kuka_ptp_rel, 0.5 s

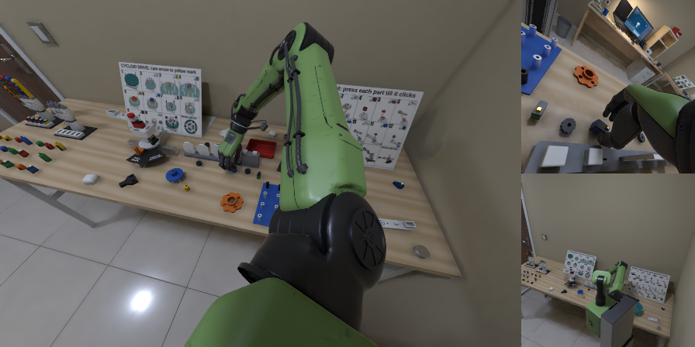R joints -52 122 82 54 46, 443 -411 44, 12 1 -99, 4 100 1, 31, tips 15 24 124, 24 70 126, 6 70 125, -10 40 66. Torso joints 603. Base. Head -58 50. Camera 91 -66 554, 34 -54 -77, -85 -53 0

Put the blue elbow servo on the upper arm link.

PTP_REL {A1 -0.20, A2 -1.39, A3 1.96, A4 -4.04, A5 -2.75}
GRIP(31.2)
